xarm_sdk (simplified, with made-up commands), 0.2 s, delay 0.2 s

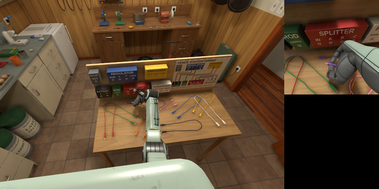R 53 698 79, -59 -3 -81, 34 90 -28, 0, tips 22 41 129, 25 66 131, 8 54 76, -13 51 67. Base. Head 83 48. Camera 39 79 874, 8 66 -74, 99 -12 0
arm.set_servo_cartesian([52.8, 698.4, 79.1, -160.9, -31.1, 149.1])
arm.set_gripper_position(3)
arm.move_thumb(21.9, 40.7, 128.8)
arm.move_index(24.7, 66.2, 130.8)
arm.move_middle(8.4, 54.4, 75.9)
arm.move_ring(-13.5, 51.4, 67.3)
base.move(0.0, 0.0, 0.0)
head.move(83.2, 48.0)

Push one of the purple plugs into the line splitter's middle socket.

arm.set_servo_cartesian([66.7, 700.8, 81.4, -153.3, -28.4, 134.8])
arm.set_gripper_position(0)
arm.move_thumb(22.9, 43.8, 126.8)
arm.move_index(25.7, 63.1, 128.8)
arm.move_middle(8.4, 53.3, 77.5)
arm.move_ring(-13.5, 50.5, 69.4)
